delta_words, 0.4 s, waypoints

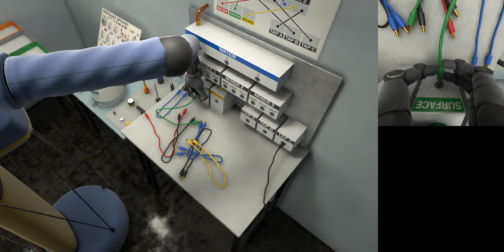R -22 1084 1004, 7 100 7, -70 0 71, 7, tips 0 -17 159, 15 9 161, -15 15 161. Base. Camera 1961, -5 80 60, 100 6 0

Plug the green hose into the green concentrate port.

R left 1 up 2 close 7t500509495i500493496m500493496 B500500500
